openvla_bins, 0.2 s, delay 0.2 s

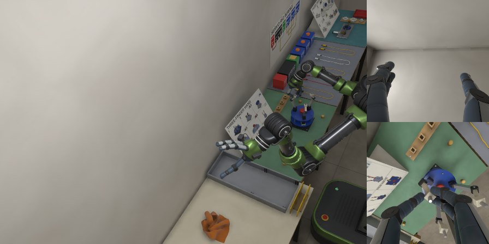R 745 -177 2105, 20 66 72, 96 -27 -2, 11, tips 0 -15 145, 12 13 146, -12 14 146. L 139 138 1117, -93 31 -21, 13 78 61, 126, tips 0 75 145, 12 -74 147, -12 -74 146. Base. Camera 2592, -20 -66 -72

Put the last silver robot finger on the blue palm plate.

128 128 129 128 128 128 21 128 119 131 128 137 131 128 136 131 128 128 128 128 128 128 255 128 128 128 128 128 128 128 128 128 128 128 128
